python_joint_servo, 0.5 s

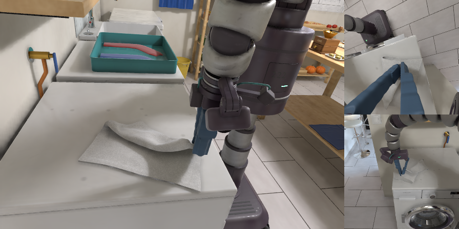R joints 30 24 7 12 -11 23 60, 477 -413 69, -17 2 -99, 97 -16 -17, 3. Torso joints 322. Camera 873 -585 411, -83 20 -52, 17 98 10
arm.servo_j([0.523, 0.420, 0.130, 0.202, -0.192, 0.401, 1.053])
arm.gripper.move(0.003)
torso.move(0.322)

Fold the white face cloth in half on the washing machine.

arm.servo_j([0.613, 0.522, 0.005, 0.059, -0.175, 0.517, 1.142])
arm.gripper.move(0.000)
